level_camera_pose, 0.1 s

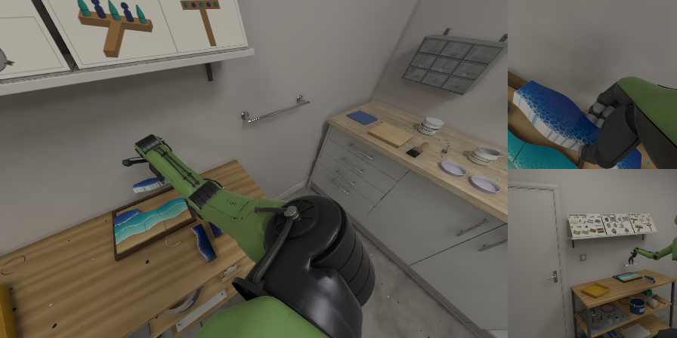R -405 563 488, 2 98 -19, -50 18 85, 29, tips 15 24 124, 23 69 126, 7 67 125, -10 43 56. Base. Head -57 46. Camera 1586, 0 72 70, 100 0 0
R399641372502598481450518585029t500500500i500500500m500500500r500500500 B500500500 E500500

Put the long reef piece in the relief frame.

R392636370504598482442517580015t503538485i498479493m499482492
